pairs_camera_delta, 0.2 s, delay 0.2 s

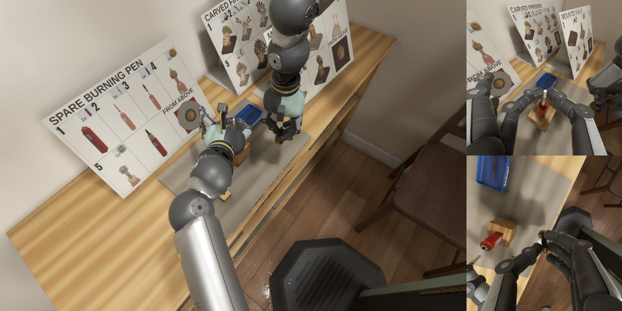R 125 -69 661, 10 52 85, 97 15 -21, 7, tips 0 -12 145, 23 9 147, 0 13 148, -23 9 147. L 0 -87 653, 17 -54 83, 98 14 -11, 1, tips 0 11 145, 23 -85 142, 0 -7 147, -23 -84 142. Base. Camera 717, -5 -52 -85

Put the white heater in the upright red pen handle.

R: position x=+0 y=+0 z=+0 grip=-7 thumb thumb_x=+0 thumb_y=+2 thumb_z=+0 index index_x=+0 index_y=+0 index_z=+0 middle middle_x=+0 middle_y=-4 middle_z=-1 ring ring_x=+0 ring_y=+0 ring_z=+0 | L: position x=+3 y=-2 z=+10 rotation rx=+0.0 ry=-0.1 rz=+0.0 grip=-1 thumb thumb_x=+0 thumb_y=-5 thumb_z=-2 index index_x=+0 index_y=+0 index_z=+0 middle middle_x=+0 middle_y=+8 middle_z=-3 ring ring_x=+0 ring_y=+0 ring_z=+0 | base forward=+0 left=+0 turn_left=+0.0
